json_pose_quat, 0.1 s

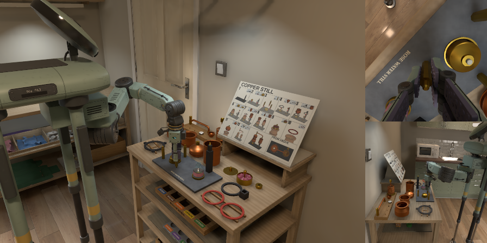R 529 -100 75, 0 -1 -100, 70 72 -1, 14. Base. Camera -121 -1011 715, 56 74 -38, 80 -61 0
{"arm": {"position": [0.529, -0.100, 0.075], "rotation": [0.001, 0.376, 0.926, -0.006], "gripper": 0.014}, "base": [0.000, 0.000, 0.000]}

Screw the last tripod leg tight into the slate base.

{"arm": {"position": [0.529, -0.100, 0.070], "rotation": [0.001, 0.376, 0.926, -0.007], "gripper": 0.007}}
